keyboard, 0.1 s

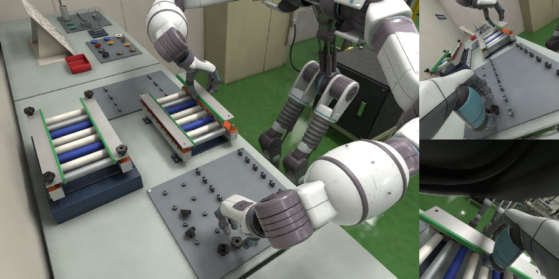R -26 594 958, 1 100 1, 87 -2 49, 40, tips 22 27 153, 34 87 155, 9 88 154. L 75 667 401, 0 100 -1, 63 -1 -77, 36, tips 21 -30 153, 34 -86 154, 9 -86 155. Base. Camera 723, 0 66 76, 100 0 0

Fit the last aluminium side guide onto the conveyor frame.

R> d1 f4 s2 x15
